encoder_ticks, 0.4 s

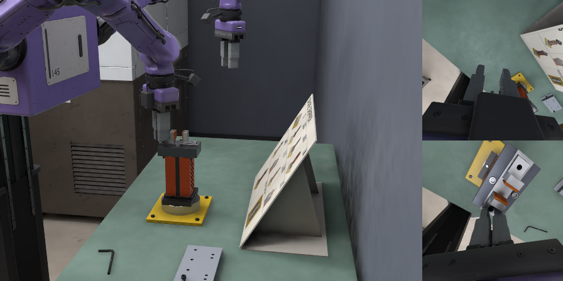R joints 124 13 57 114 96 67 14, 376 -6 205, 0 0 -100, 78 -63 0, 8. L joints 147 65 40 109 78 106 -134, 459 338 331, 0 0 -100, 72 -69 0, 28. Torso joints 823. Base. Camera 838 -1147 593, -27 91 -31, 96 28 0
3455,2199,2692,3347,3143,2812,2210,8,3721,2788,2506,3288,2932,3254,527,28,823,0,0,2048

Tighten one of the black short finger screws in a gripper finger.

3460,2181,2692,3342,3157,2803,2648,0,3720,2787,2506,3287,2933,3254,527,28,823,0,0,2048
